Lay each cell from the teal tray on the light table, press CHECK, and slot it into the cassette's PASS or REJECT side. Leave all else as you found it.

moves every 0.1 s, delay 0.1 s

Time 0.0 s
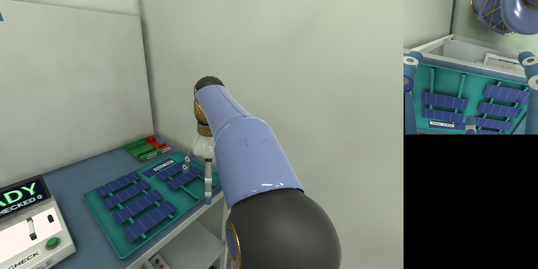C525 R504584358501600500411501454142t500418647i571541647m429541647e515538280 E472525

hold
E510508
E536526
E567549
E591567
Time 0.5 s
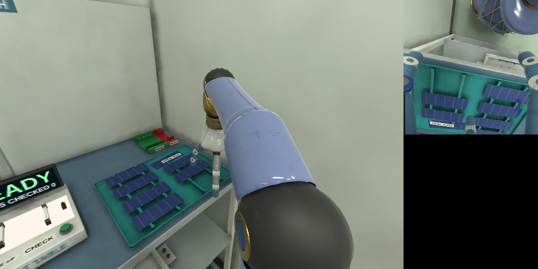C528 R514583358501600500408501461142t500418647i571541647m429541647e519537278 E476528

E595570
E578557
hold
hold
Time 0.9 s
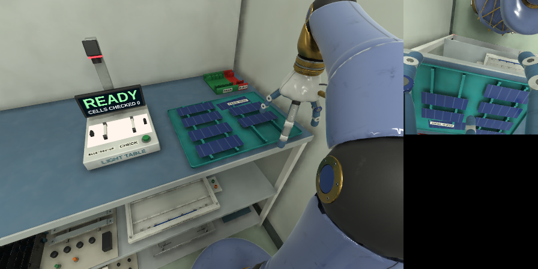C544 R560577345500600500400500497142t500418647i571541647m429541647e536531269 E497544

hold
hold
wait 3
R500499500
R500497500e500497500
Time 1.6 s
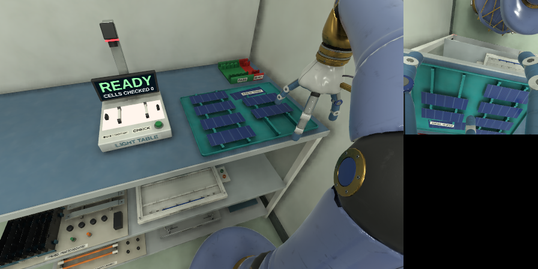C545 R565576342500600500400500502142t500418647i571541647m429541647e538531268 E500546

R500493500e500492500
R500488500e500488500
R500484500e500484500
R500481500e500481500
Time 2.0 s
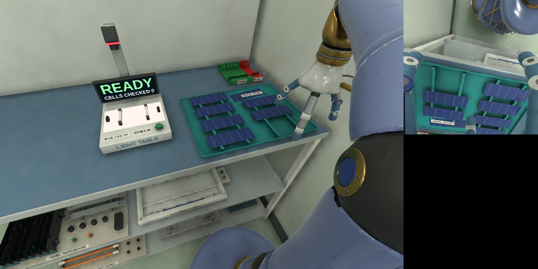C545 R565576342500600500400500502142t500418647i571541647m429541647e538531268 E500546

R500477500e500479500
R500474500e500479501
R500475500e500479501
R500478500e500479500
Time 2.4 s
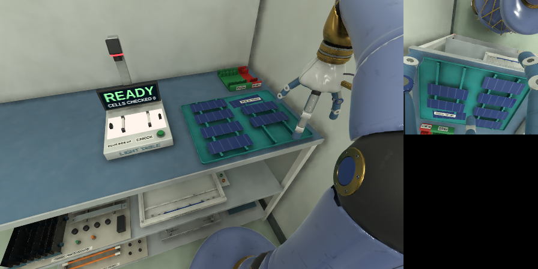C545 R565575342501600500400501502142t500418647i571541647m429541647e538531268 E500546

R500478500e500479500
R500478500e500479500
R500480500e500479500
R500480500e500479500
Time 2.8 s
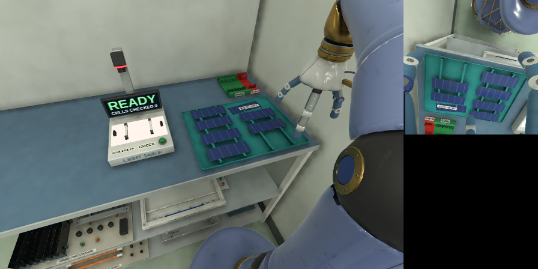C545 R565574342501600500400501502142t500418647i571541647m429541647e538531268 E500546

R500478500e500479500
R500479500e500479500
R500480500e500479500
R500479500e500479500
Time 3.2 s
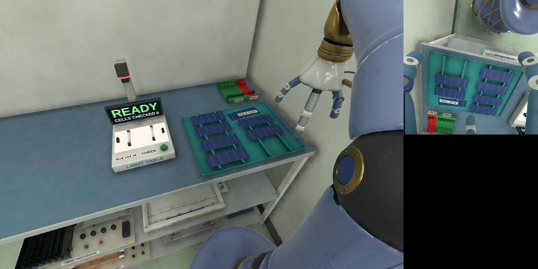C545 R565574342500600500400500502142t500418647i571541647m429541647e538531268 E500546

R500479500e500479500
R500479500e500479500
R500480500e500479500
R500479500e500479500
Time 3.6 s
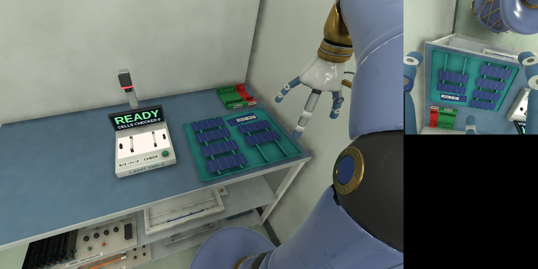C545 R565574342500600500400500502142t500418647i571541647m429541647e538531268 E500546

R500479500e500479500
R500479500e500479500
R500479500e500479500
R500479500e500479500
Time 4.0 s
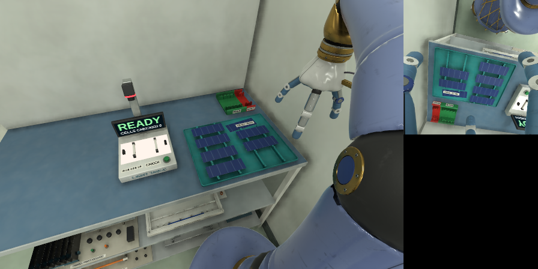C545 R565575342500600500400500502142t500418647i571541647m429541647e538531268 E500546

R500478500e500479500
R500479500e500479500
R500480500e500479500
R501480500e500479500
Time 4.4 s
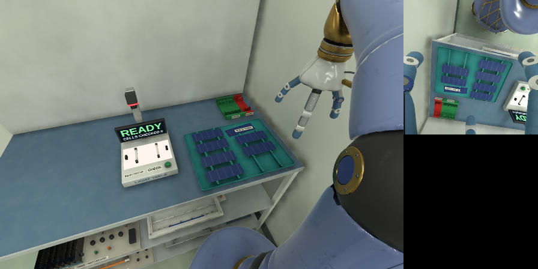C545 R565574342500600500400501502142t500418647i571541647m429541647e538531268 E500546

R501479500e500479500
R500479500e500479500
R500481500e500479499
R500484500e500479498
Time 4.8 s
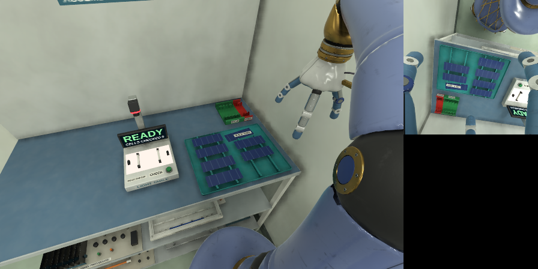C545 R565575342500600500400500502142t500418647i571541647m429541647e538531268 E500546

R500489500e500484499
R500493500e500492499
hold
hold
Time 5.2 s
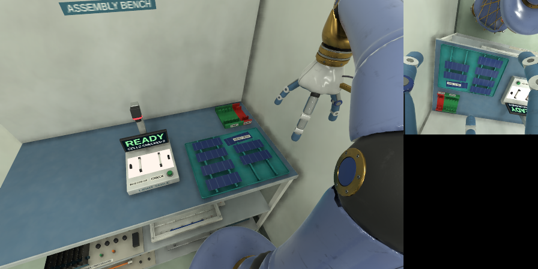C545 R565577342500600500400500502142t500418647i571541647m429541647e538531268 E500546

hold
B501504504
B502513514
B504525526
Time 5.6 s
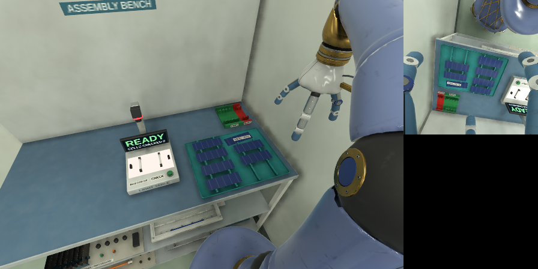C545 R565576342500600500400500502142t500418647i571541647m429541647e537531268 E500546

B505535536
B506543544
B507549550
B507551552
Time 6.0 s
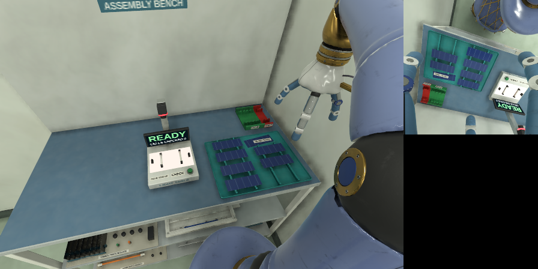C545 R565576342500600500400500502142t500418647i571541647m429541647e537531268 E500546

B506551552
B506546548
B506539541
R501500500 B505530531
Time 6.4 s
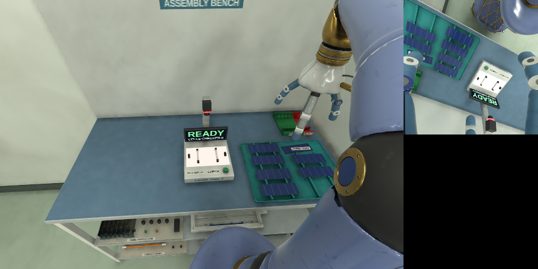C545 R565576342501600500400501502142t500418647i571541647m429541647e538531268 E500546

B503519519
hold
hold
hold
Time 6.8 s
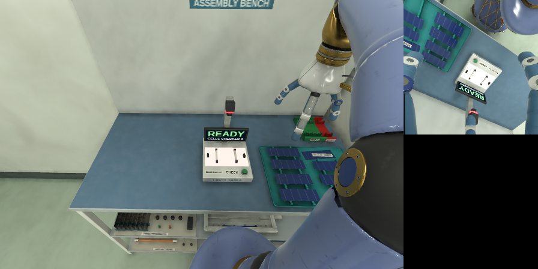C545 R565576342501600500400501502142t500418647i571541647m429541647e538531268 E500546

hold
hold
hold
hold
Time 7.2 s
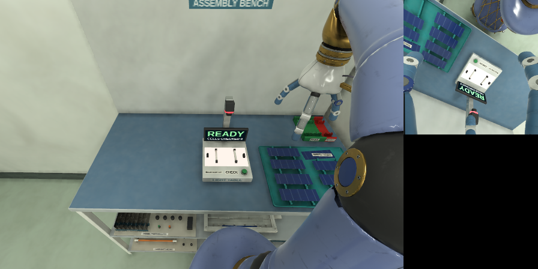C545 R565576342501600500400501502142t500418647i571541647m429541647e538531268 E500546

hold
R503506499500504501500t500504500i497498500m503498500
R506514498500508503500t500509500i492495500m508495500
R509522497499512505500t500512500i490494500m510494500
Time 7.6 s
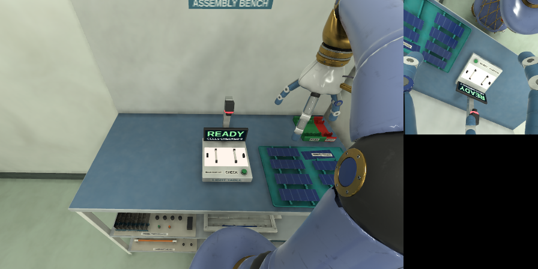C545 R566577342500600500400500504142t500419647i570540647m430540647e538531268 E500546

R512528495499516507500t500510500i491495500m509495500
R515534494500519508500t500507500i491495500m509495500
R517539494501522508500t500505500i491495500m509495500
R518542493502524509500t500505500i491495500m509495500
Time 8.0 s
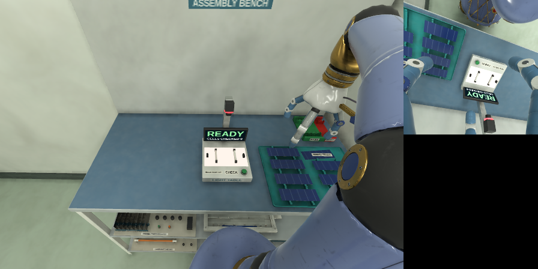C545 R570589340490600500404490526118t500433647i558533647m442533647e539531268 E500546

R519544492503525510500t500506500i491495500m509495500
R519545491504525509500t500507500i491495500m509495500
R518545491505525508500t500508500i490495500m510495500
R517544491506525508500t500508500i490494500m510494500
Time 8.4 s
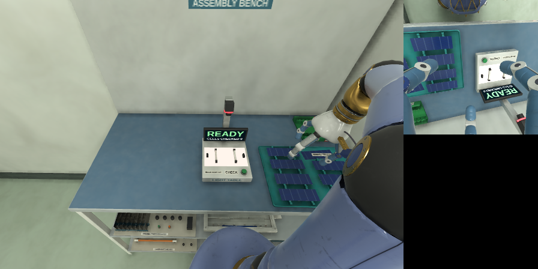C545 R577608337478597510422476558096t500440647i547527647m453527647e541531269 E500546

R517544491506525508500t500508500i490494500m510494500
R517544491507525507500t500508500i490494500m510494500
R516544491508525506500t500508500i489494500m511494500
R516545492509525505500t500511500i489494500m511494500
